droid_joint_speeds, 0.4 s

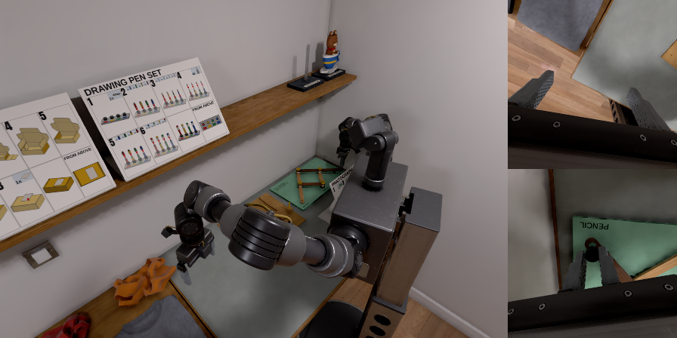R joints 93 87 -122 66 -64 11 72, 298 -762 90, 0 0 -100, -1 100 0, 20. L joints -20 140 21 107 -66 41 134, 447 448 430, 0 0 -100, 0 -100 0, 110. Torso joints 778. Base. Camera 7 826 1201, 42 -69 -59, -87 -49 -4

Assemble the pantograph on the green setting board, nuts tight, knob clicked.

[-0.06, -0.02, -0.02, -0.01, 0.07, 0.03, 0.02, 1.00, 0.00, 0.00, 0.00, 0.00, 0.00, 0.00, 0.00, 0.00, 0.000, 0.000, 0.000, 0.000]
